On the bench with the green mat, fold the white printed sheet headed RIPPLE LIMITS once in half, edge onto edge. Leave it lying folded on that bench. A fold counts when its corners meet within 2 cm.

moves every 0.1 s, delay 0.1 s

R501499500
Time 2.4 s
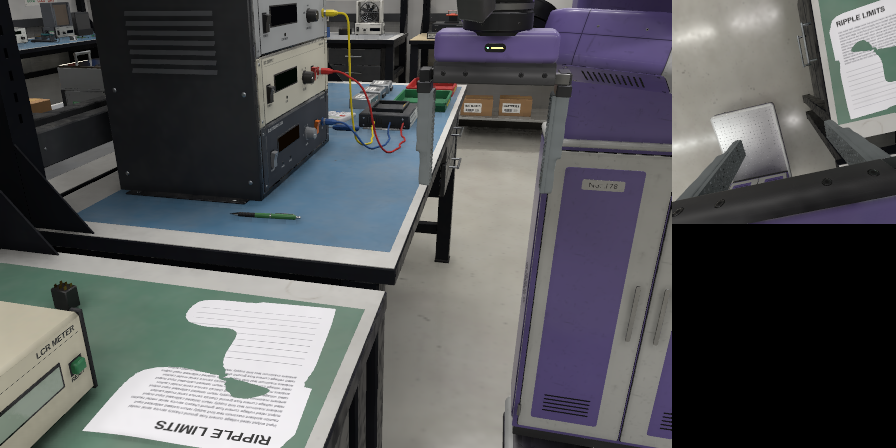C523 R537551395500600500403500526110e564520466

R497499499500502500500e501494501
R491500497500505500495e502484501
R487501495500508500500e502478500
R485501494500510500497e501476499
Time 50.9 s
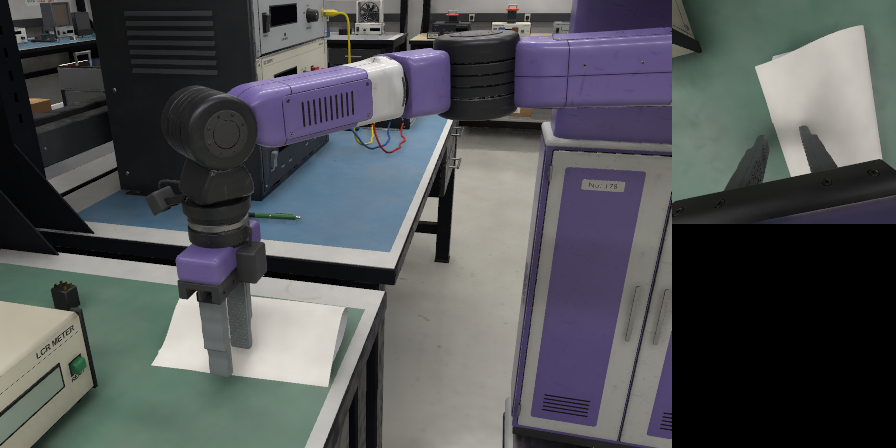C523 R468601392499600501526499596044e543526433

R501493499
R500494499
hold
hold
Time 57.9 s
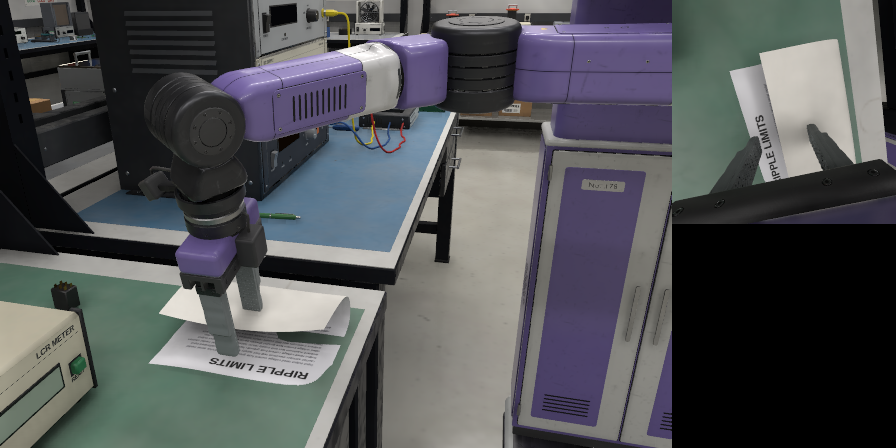C523 R470597400504598520526480595064e541523428

R499499495492500502500e504500512
R499500495493500502497
R499500495494500502500
R500501496494500501496
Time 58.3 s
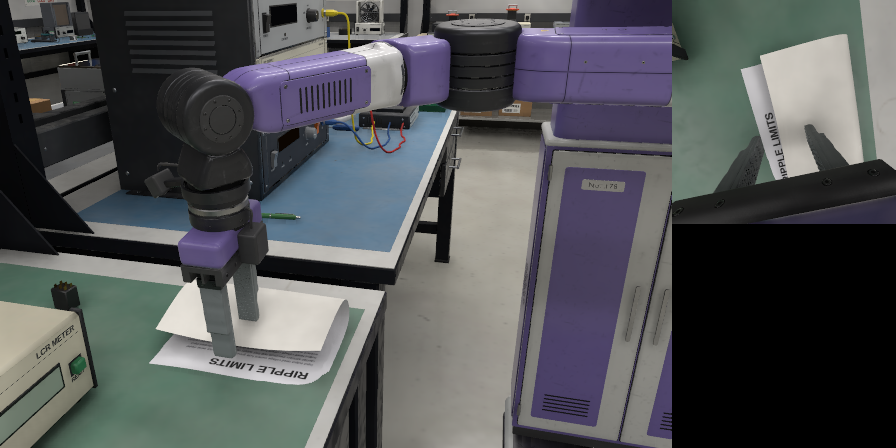C523 R469597398502600509526491596058e542524433

R500501496496500501500
R500502496497500501497
R500502497
R500503498499500501496
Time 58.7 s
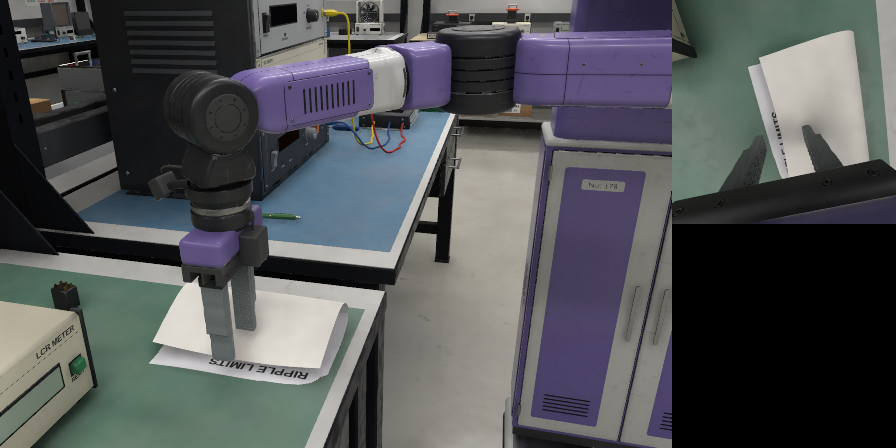C523 R469598395500600502526498597051e543526435

R501503497
R501503498500500500497
R501503499
R501503500
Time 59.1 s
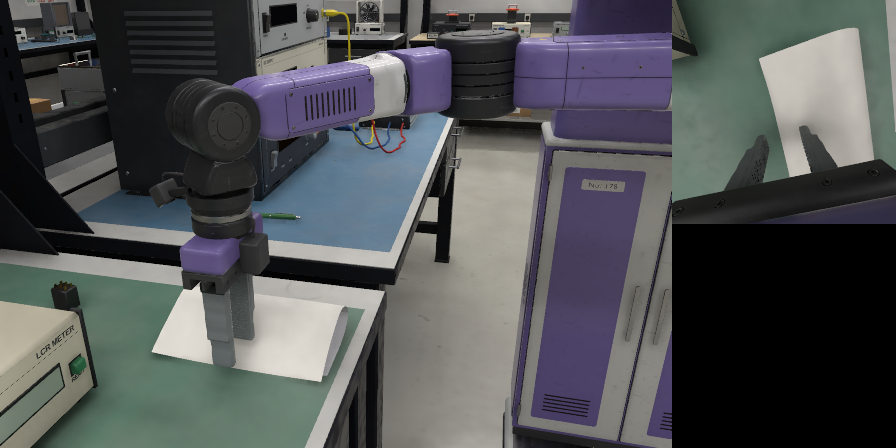C523 R469600394499600501526499597044e543527435

hold
hold
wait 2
R501497501499500500494
R502495502499500500489
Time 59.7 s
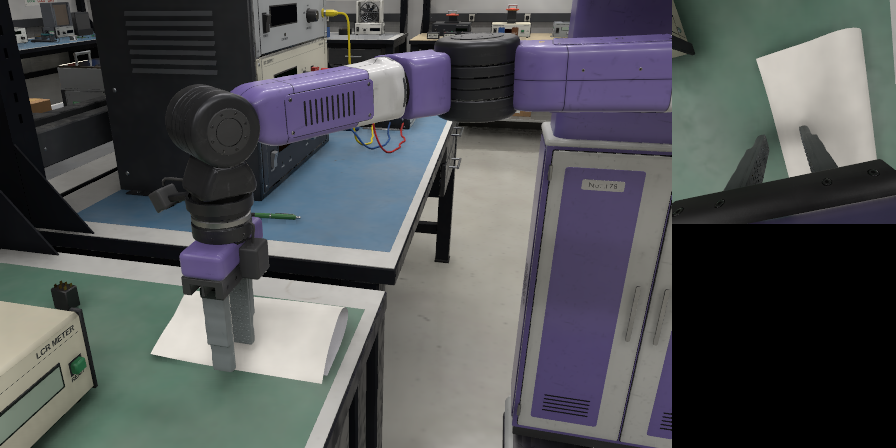C523 R469602394500600501526499597044e543528435

R502495502
R502495502500500500495
R502496501
R502496501500500500495
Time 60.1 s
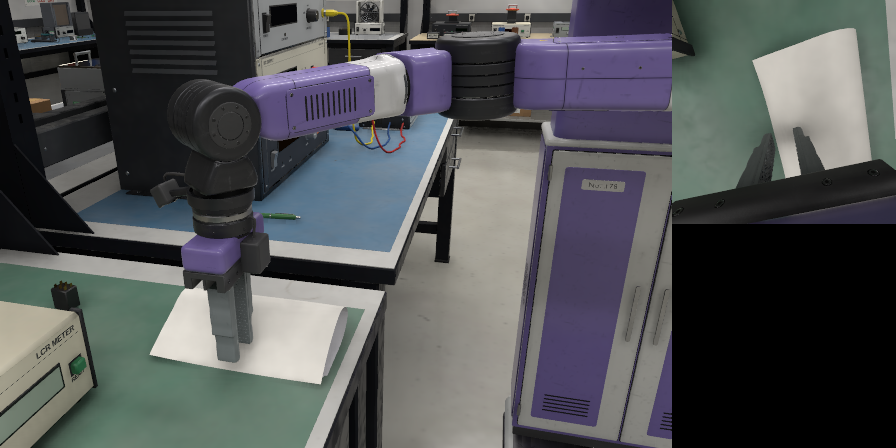C523 R469600395500600500526500597028e544527436

R502496501
R502496501500500500494
hold
R502498501500500500495
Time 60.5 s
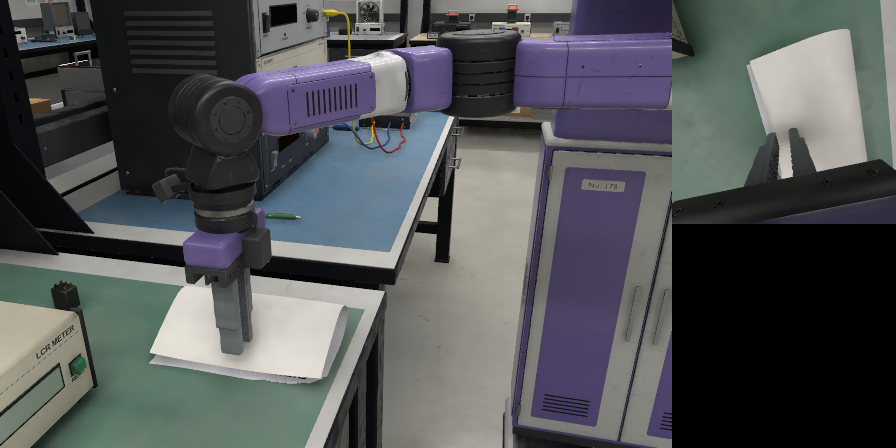C523 R469599396500600500526500597017e544527437

hold
R501498501500500501496
R501498501
hold
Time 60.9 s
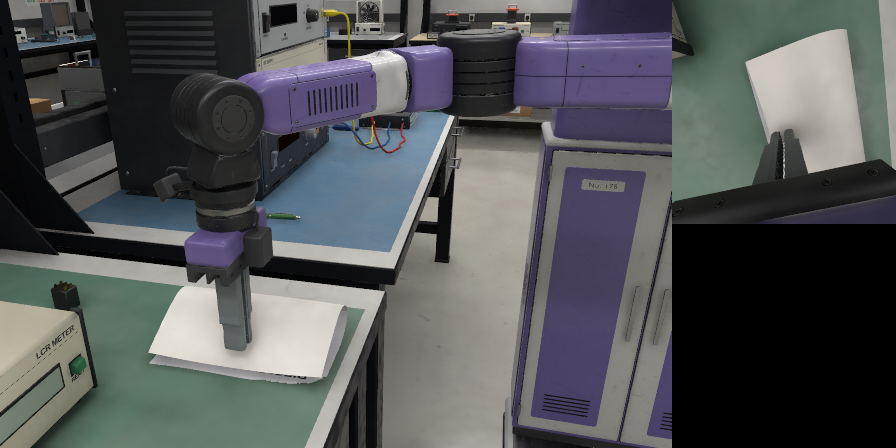C523 R470599396499600500526500597006e544527437

R502499501
hold
hold
hold
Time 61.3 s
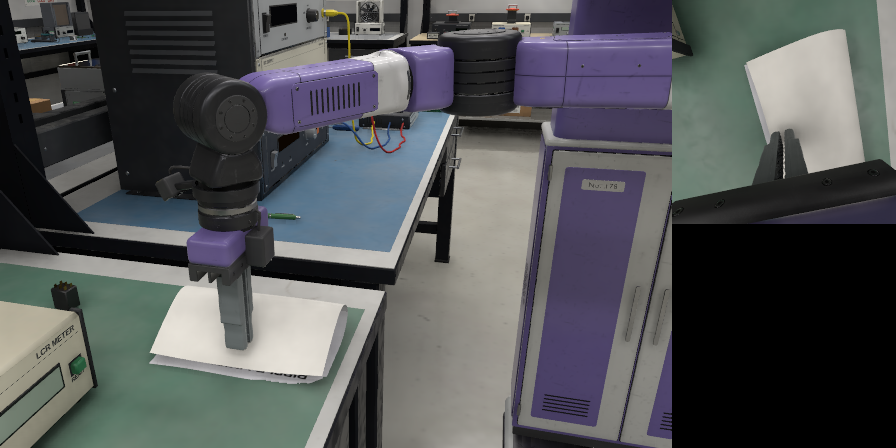C523 R470599396499600500526500597006e544527438

hold
R501500499
R501502499500500500494
R501504500
R501505501
R500505500
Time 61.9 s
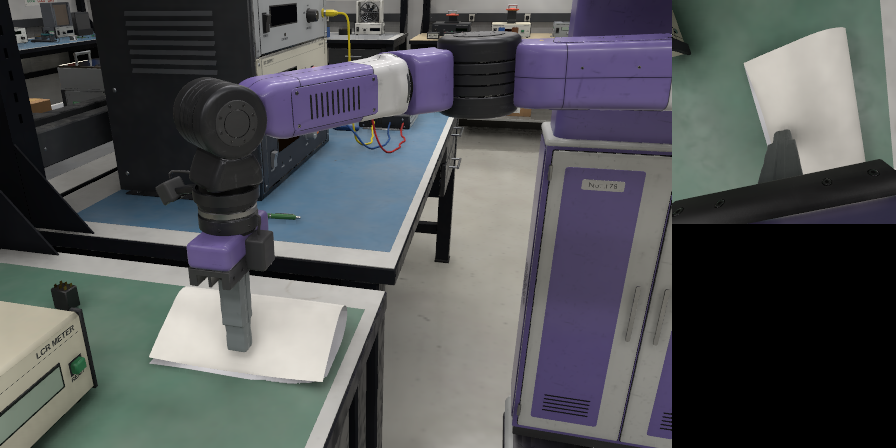C523 R470601396499600500526500597000e544527438

R500505499
R501505499
R501504499
R501503499
